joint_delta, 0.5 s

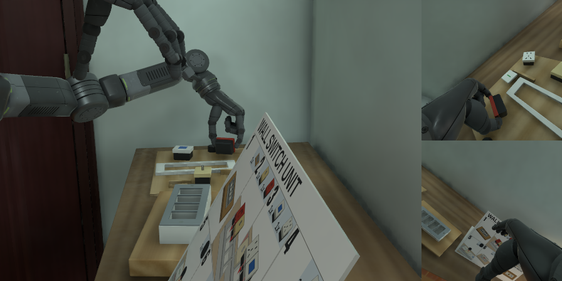R joints 134 45 -76 111 -87 102 -114, 435 -162 333, 0 0 -100, 100 0 0, 96, tips 15 -12 123, 21 106 124, 4 106 125, -13 107 122, -28 104 102. L joints 77 53 -34 41 85 -82 -38, 603 520 48, -9 -20 -98, -94 35 1, 27, tips 15 -16 124, 15 -73 125, 6 -43 69, -10 -40 61, -21 -40 56. Torso joints 180. Base. Camera 508 -849 422, 4 97 -26, 100 -5 -3

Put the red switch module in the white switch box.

L520501499498493484507485t501487498i501512498m500500495r500499496l500499497 B500500500
